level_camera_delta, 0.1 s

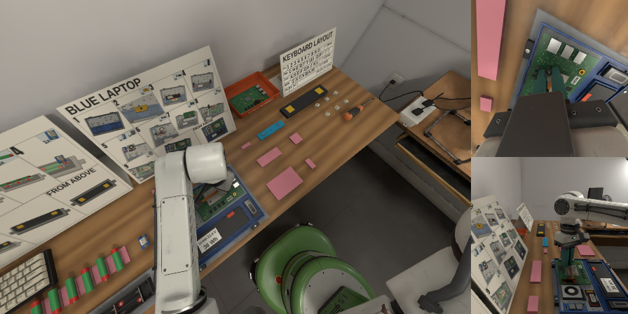R -55 526 112, 0 100 0, 94 0 -34, 12. Base. Head -35 68. Camera 569, 0 93 38, 100 0 0

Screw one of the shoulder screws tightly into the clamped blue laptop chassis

R500499500500441500500 B500500500
